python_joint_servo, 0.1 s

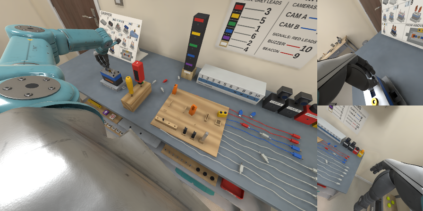R joints 117 93 -73 115 -88 92 -158, 369 -449 405, 0 0 -100, 100 0 0, 96, tips 15 -12 123, 21 106 124, 4 106 125. L joints 72 85 -87 66 57 -67 100, 339 764 114, 8 1 -100, 24 -97 0, 13, tips 14 -33 124, 24 -61 125, 7 -62 125. Torso joints 377. Base. Head 45 52. Camera 99 53 566, 43 43 -79, 71 -71 0
right.servo_j([2.046, 1.615, -1.276, 2.004, -1.541, 1.609, -2.751])
right.gripper.move(0.096)
right.move_thumb(0.015, -0.012, 0.123)
right.move_index(0.021, 0.106, 0.124)
right.move_middle(0.004, 0.106, 0.125)
left.servo_j([1.248, 1.490, -1.527, 1.160, 0.998, -1.177, 1.743])
left.gripper.move(0.013)
left.move_thumb(0.014, -0.033, 0.124)
left.move_index(0.024, -0.061, 0.125)
left.move_middle(0.007, -0.062, 0.125)
torso.move(0.377)
base.move(0.000, 0.000, 0.000)
head.move(0.785, 0.912)

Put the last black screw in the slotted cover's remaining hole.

left.servo_j([1.265, 1.504, -1.509, 1.178, 0.991, -1.206, 1.728])
left.gripper.move(0.014)
left.move_thumb(0.015, -0.032, 0.124)
